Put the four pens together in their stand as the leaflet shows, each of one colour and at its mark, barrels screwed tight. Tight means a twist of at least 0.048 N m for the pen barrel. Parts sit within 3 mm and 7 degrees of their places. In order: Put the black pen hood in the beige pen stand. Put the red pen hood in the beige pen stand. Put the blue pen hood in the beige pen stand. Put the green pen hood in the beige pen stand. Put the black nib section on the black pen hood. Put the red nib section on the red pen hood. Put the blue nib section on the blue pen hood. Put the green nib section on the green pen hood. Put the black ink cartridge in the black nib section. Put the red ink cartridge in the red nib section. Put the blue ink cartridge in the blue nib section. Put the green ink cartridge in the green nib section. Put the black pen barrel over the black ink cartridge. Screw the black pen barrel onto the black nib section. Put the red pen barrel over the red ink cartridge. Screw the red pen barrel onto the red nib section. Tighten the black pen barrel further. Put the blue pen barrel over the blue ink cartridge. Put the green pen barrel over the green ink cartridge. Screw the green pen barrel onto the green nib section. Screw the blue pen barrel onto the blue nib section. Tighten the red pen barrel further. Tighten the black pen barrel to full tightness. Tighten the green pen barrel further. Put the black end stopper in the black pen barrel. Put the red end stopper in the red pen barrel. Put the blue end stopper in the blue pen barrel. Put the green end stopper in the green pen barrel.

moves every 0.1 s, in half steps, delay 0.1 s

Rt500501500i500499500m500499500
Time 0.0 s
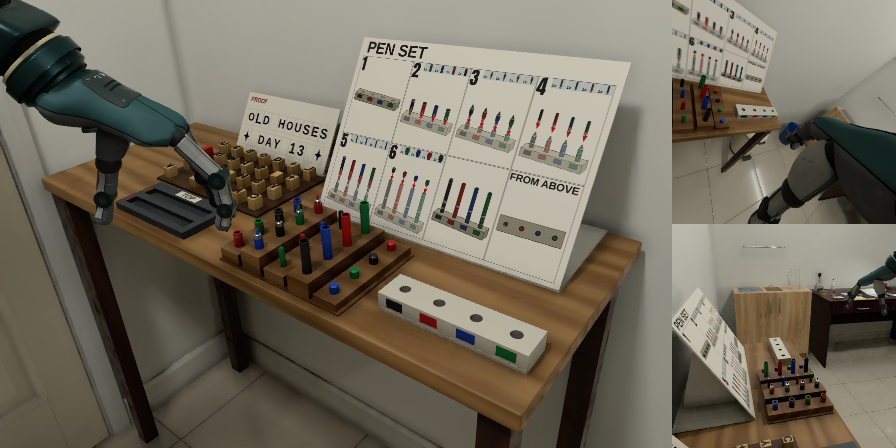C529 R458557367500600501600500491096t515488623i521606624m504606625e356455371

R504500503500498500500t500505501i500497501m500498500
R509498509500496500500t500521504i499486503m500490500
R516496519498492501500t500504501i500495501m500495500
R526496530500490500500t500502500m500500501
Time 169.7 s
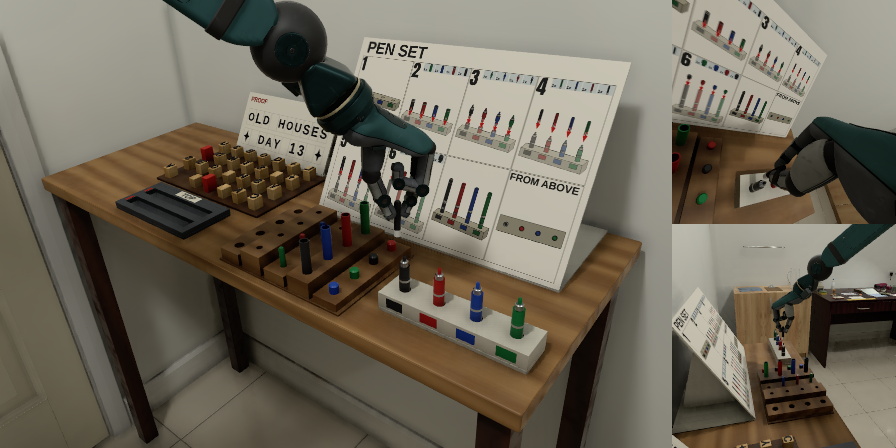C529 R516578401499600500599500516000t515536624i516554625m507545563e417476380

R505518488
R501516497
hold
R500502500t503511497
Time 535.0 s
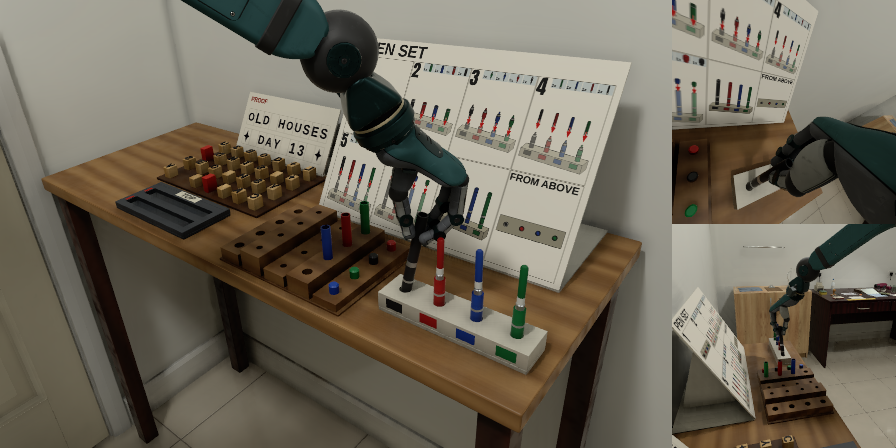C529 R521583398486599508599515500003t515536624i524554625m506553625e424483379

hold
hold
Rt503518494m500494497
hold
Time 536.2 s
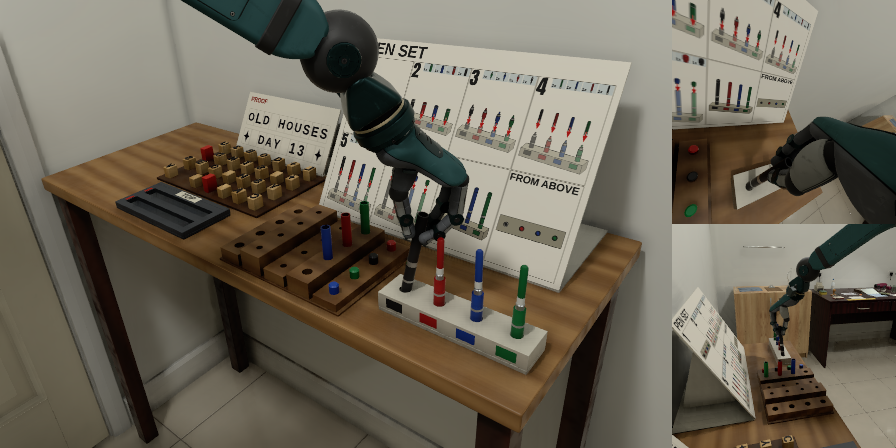C529 R521583398486599508599514500003t517536624i524555625m506553625e424483379

hold
Rt500518494i498492497m500495498
hold
hold
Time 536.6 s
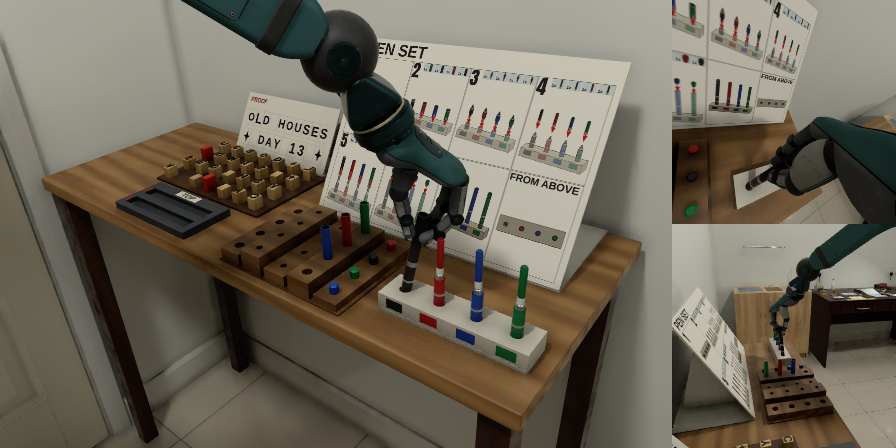C529 R521583398486599508599514500003t517536624i524555625m506553625e424483379

hold
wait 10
R491500495503502488500t499518494
R479498494504500476500
R474498497501494475500
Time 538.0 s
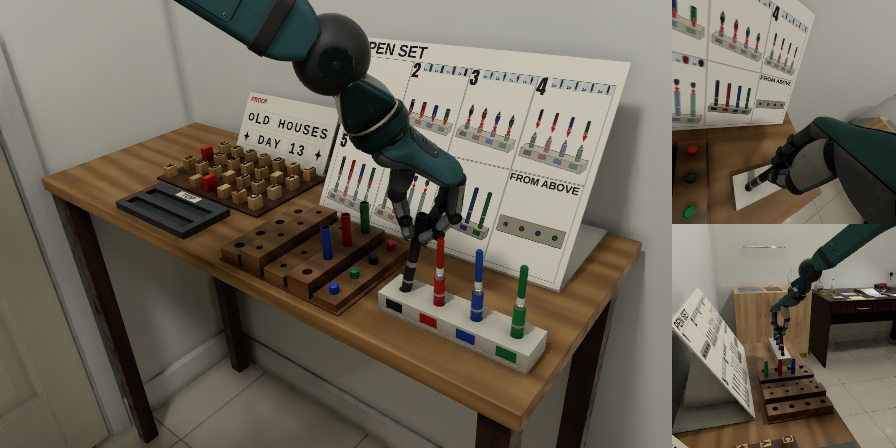C529 R520583397494599509600506500003t516537624i524556626m507554625e421480379

R479500503495488480500
R487500511490482485500
R491500513486478489500
R494500516483476493500
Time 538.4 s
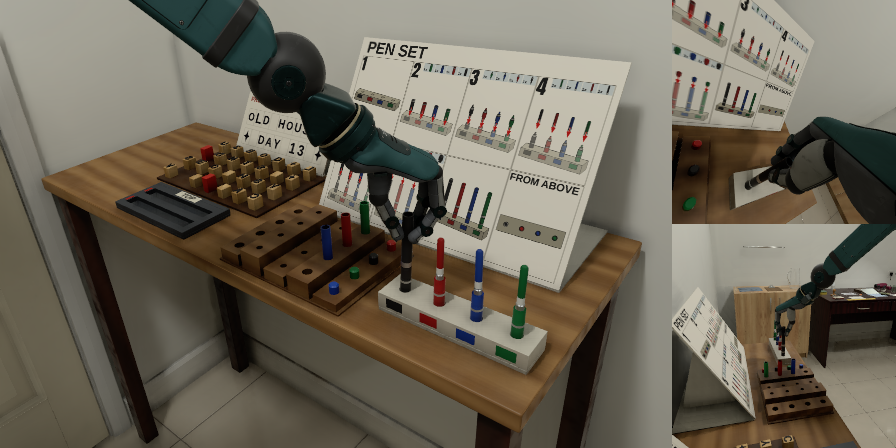C529 R517582398504600504599495510003t516537624i524556626m507554626e418477379

R495500518483474497500
R496500520482474500500
R498500519484476499500
R499500512490486498500
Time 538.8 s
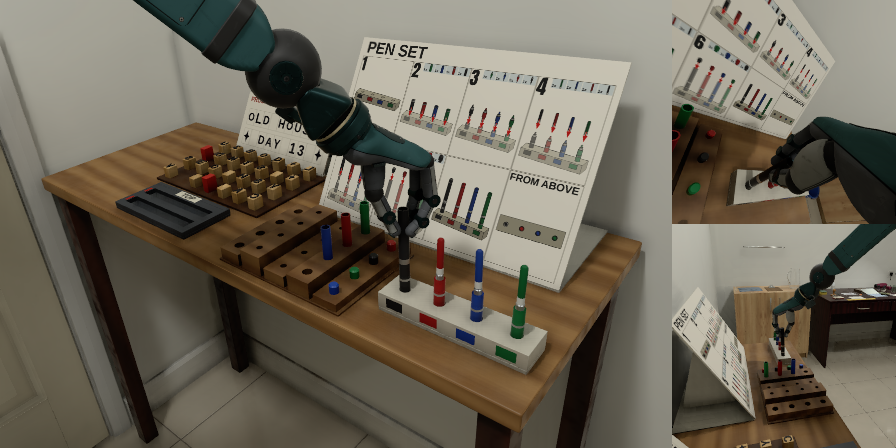C529 R516582401507599493596496529003t516537624i524556626m507554626e418477381

R500500504496494500500
R499500503
Rm499492496
hold
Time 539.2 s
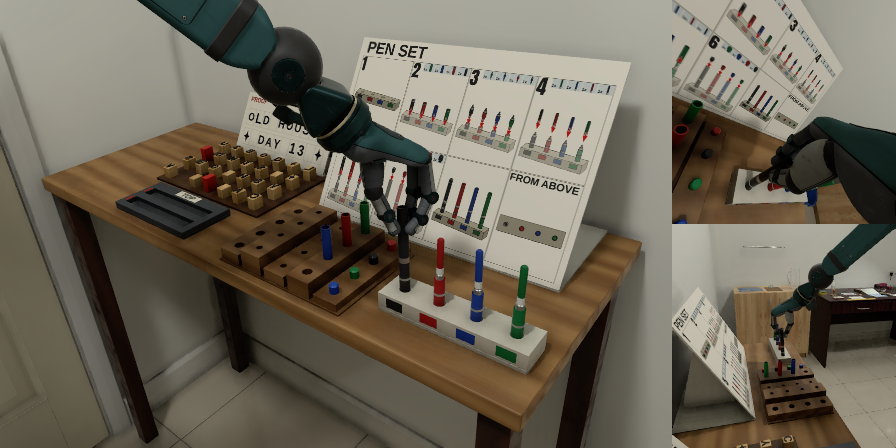C529 R516583402508599490594496533003t515537624i524556626m506554626e418477381

hold
R512502505496496511500
R520502510491492522500
R527504509493496528500
R528504502497504526500
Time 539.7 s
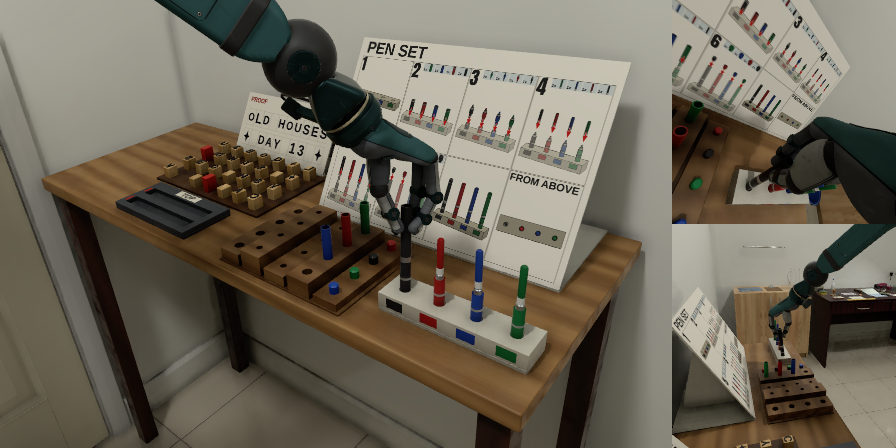C529 R518583403500599487593504536003t515537624i524555626m506554626e420479382

R526504494504516522500
R524504490509524518500
R520504486511528513500
R516504483511530508500t503518493i499494498m500494497
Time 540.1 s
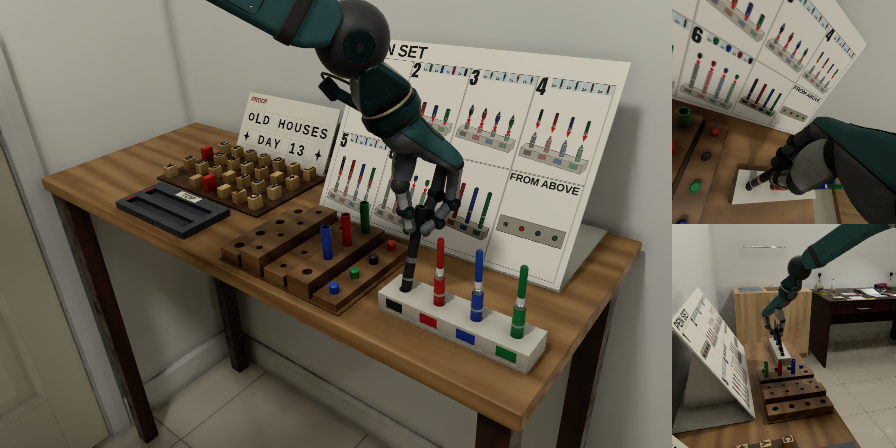C529 R522583402483598489594520528003t513536625i523554625m506554625e427487383

R510502480511530504500
R503502479513530498500
R496502478513530494500
R490502476514530491500t505518494m499493497
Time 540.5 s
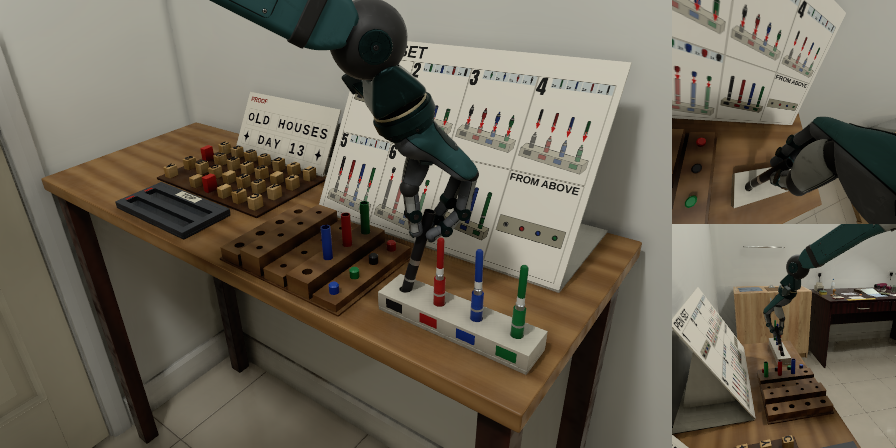C529 R523583399478598501597522509003t513536624i524553625m506554625e428488381

R488502475514530489500
R487502477514528489500
R489504483510518493500t504515495i497492497m500492496
hold
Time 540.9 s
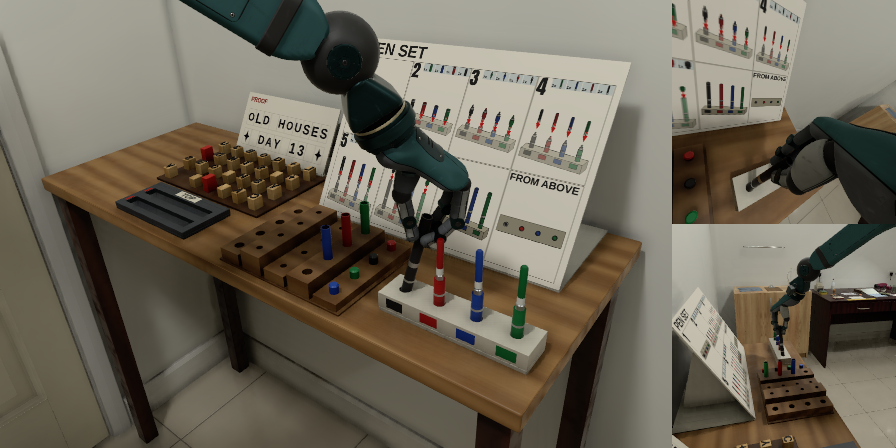C529 R521583397487598514599515491001t513538624i525555626m506553625e424483379

hold
R502504495500500500500
hold
hold
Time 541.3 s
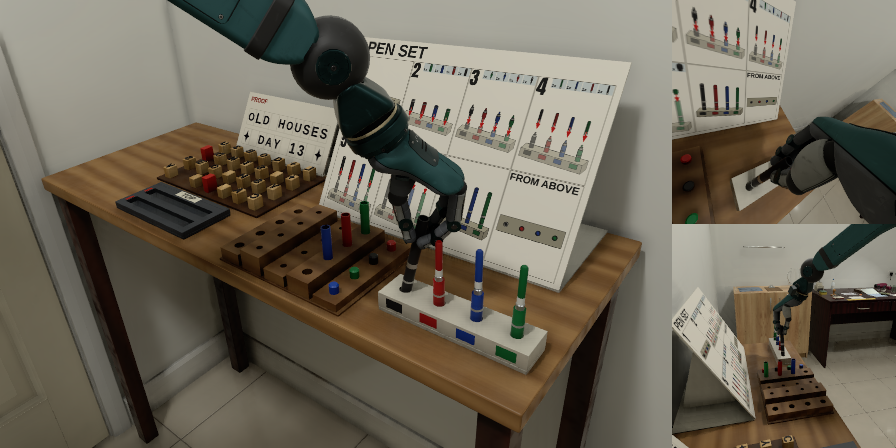C529 R521583396488598516598514489001t513538624i524555626m506553625e423482378

hold
hold
hold
hold
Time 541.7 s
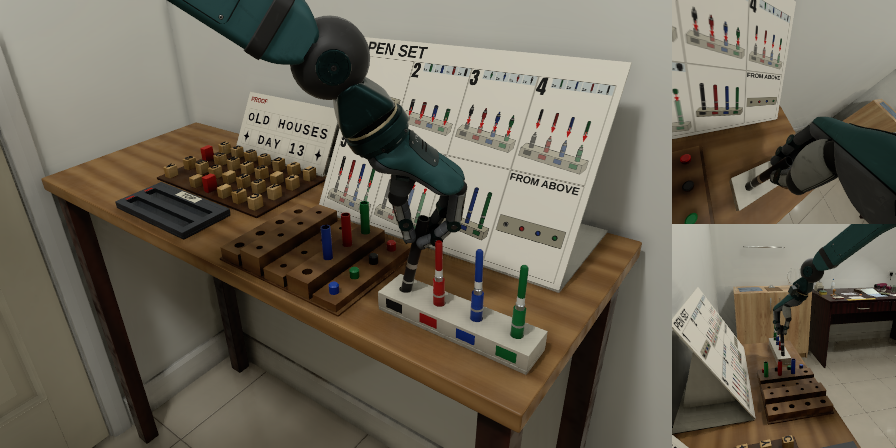C529 R521583396488598516598514489001t514537624i524555626m506552625e423482378

hold
hold
hold
hold
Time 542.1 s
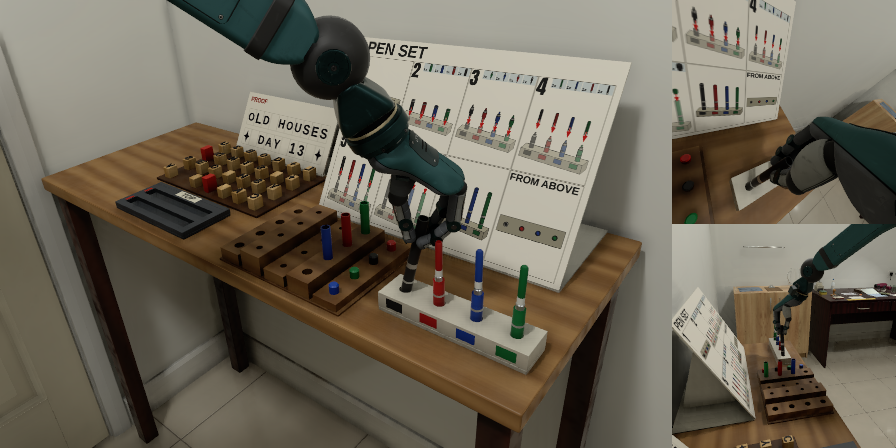C529 R521583396488598516598514489001t514537624i524555626m506552625e423482378

hold
hold
hold
hold
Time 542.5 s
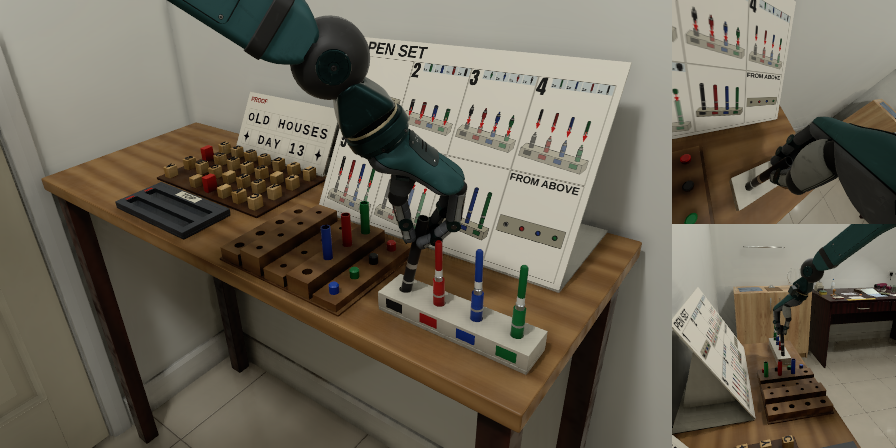C529 R521583396488598516598514489001t514537624i524555626m506552625e423482378

hold
hold
hold
hold
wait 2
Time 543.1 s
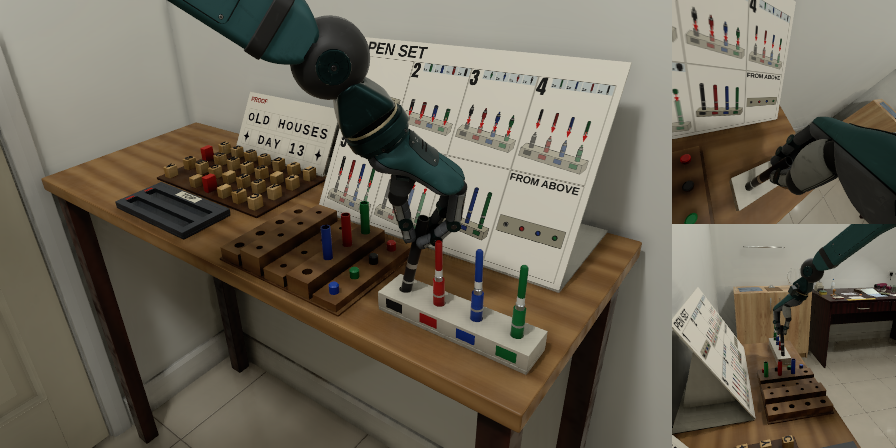C529 R521583396488598516598514489001t514537624i524555626m506552625e423482378

hold
hold
hold
hold
hold
hold
hold
Rt502516494m500495497
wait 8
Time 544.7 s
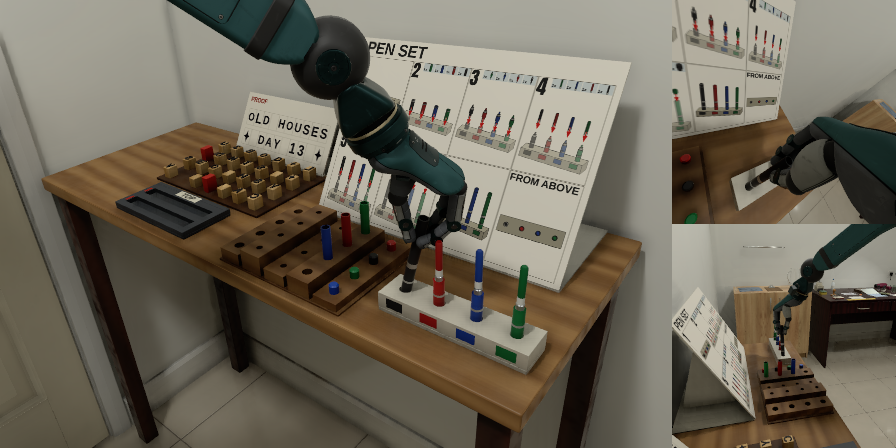C529 R521583395488598516598514489001t514537624i524555626m506552625e423482378

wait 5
R488502499498496487500
R479500502497490475500
R476498505494484474500
R483500511488478479500
